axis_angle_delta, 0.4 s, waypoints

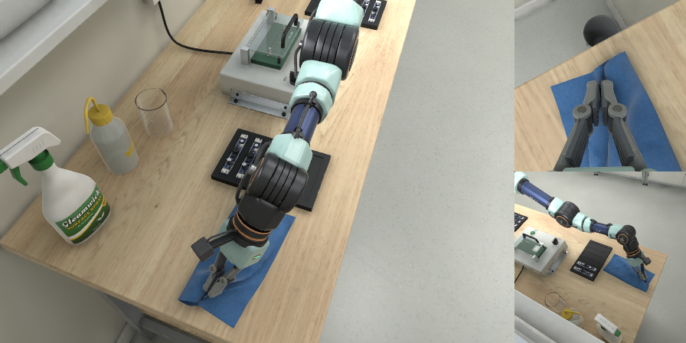R 634 -372 39, 35 -49 -80, -80 -59 1, 2. Base. Camera 875 -313 703, -59 4 -81, 9 100 -1

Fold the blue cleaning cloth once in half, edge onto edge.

position: 0.3 -0.6 0.5; rotation: 0.06 0.00 1.00 10.3; gripper: 0.5
base: 0.0 0.0 0.0
